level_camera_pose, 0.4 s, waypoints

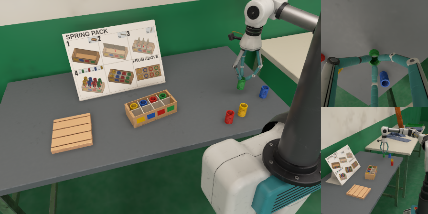R 340 618 872, 0 100 0, 89 0 46, 19, tips 0 -15 198, 14 8 199, -14 9 199. Base. Camera 713, -2 67 74, 100 3 0
R585654468500600500589500546019t500500500i500500500m500500500 B500500500

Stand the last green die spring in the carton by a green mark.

R565644462500600500586500551004t500510497i487493496m513493495
